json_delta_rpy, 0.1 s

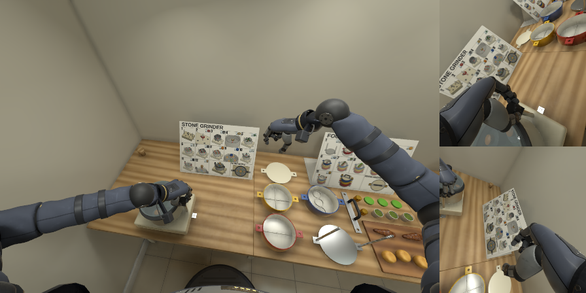R 531 -199 377, 0 0 -100, 70 71 0, 27, tips 14 18 124, 15 75 126, 6 44 74, -10 40 66, -22 39 60. L 407 149 174, 0 -1 -100, -72 70 -1, 17, tips 13 -28 124, 23 -57 124, 7 -63 125, -10 -43 56, -22 -41 51. Base. Head 0 49. Camera 128 0 830, 66 0 -75, 0 -100 0

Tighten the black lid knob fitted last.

{"left": {"grip": 0.02, "thumb": {"thumb_x": -0.1, "thumb_y": 3.1, "thumb_z": 3.0}, "index": {"index_x": 0.2, "index_y": -1.4, "index_z": 0.1}, "middle": {"middle_x": 0.3, "middle_y": -2.1, "middle_z": 1.0}}}
